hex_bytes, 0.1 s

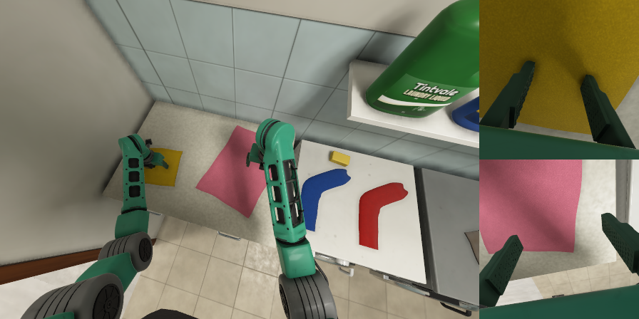R 90 611 206, 0 100 0, 96 0 -27, 104. L -414 815 279, 0 100 0, 99 0 -11, 59. Base. Camera 1683, 0 93 36, 100 0 0

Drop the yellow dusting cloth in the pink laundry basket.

800800800800800800000800800800800800800871800800800
